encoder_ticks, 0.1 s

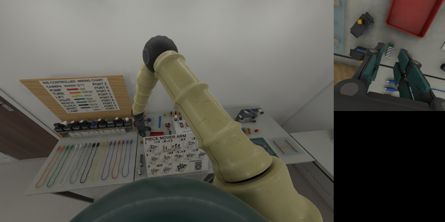R joints 115 -21 20 90 -24 -26 139, 681 146 72, -1 0 -100, -100 1 1, 30. Torso joints 784. Base. Head -5 45. Camera 131 -7 855, 70 -6 -71, -9 -100 0
3356,1806,2281,3076,1779,1757,3635,30,784,0,0,2048,1990,2560

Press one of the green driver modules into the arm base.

3331,1792,2262,3064,1781,1776,3637,24,784,0,0,2048,1990,2561
